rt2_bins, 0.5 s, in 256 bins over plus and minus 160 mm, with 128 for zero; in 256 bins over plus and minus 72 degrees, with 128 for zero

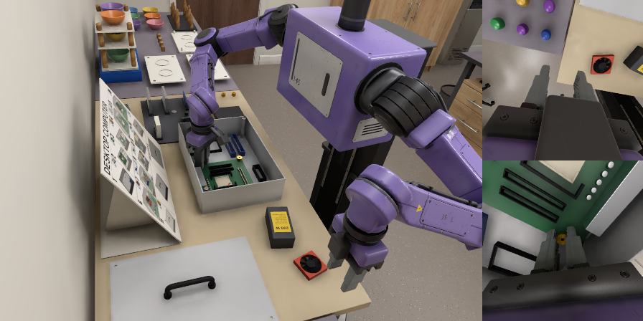R 372 -140 30, 0 0 -100, 81 58 0, 16. L 280 420 170, 0 0 -100, -7 -100 0, 40. Base. Camera 652 685 740, -35 -70 -62, -92 39 8

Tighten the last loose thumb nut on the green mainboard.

0 129 128 128 128 128 129 172 128 128 128 128 128 128 147 128 128 128
